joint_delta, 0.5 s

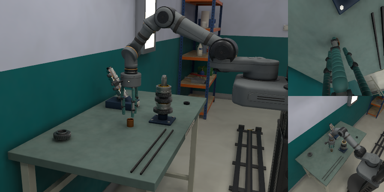R joints -14 18 56 87 -11 43 65, 639 10 74, 0 0 -100, -98 -18 0, 53. Torso joints 804. Base. Camera 116 1285 516, 32 -91 -25, -94 -34 2

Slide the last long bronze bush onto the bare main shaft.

R499501533490508472507500
